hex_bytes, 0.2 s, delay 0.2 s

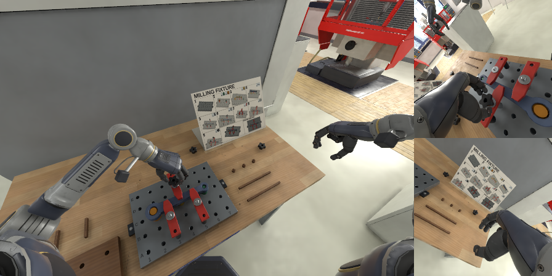R 396 388 321, 0 100 0, -44 0 90, 41, tips 15 19 124, 24 74 125, 7 75 126, -10 40 66, -21 39 60. L -122 504 276, 0 100 1, -100 0 4, 34, tips 16 -21 124, 24 -68 125, 5 -71 125, -10 -43 56, -22 -42 51. Base. Head 0 46. Camera 1481, 0 72 70, 100 0 0

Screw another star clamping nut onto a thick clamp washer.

8008008008008008009338008008008008008008008008008008008008008008007337D47F97FC801653781800800800800800800800800800800800800805803811800800800800800
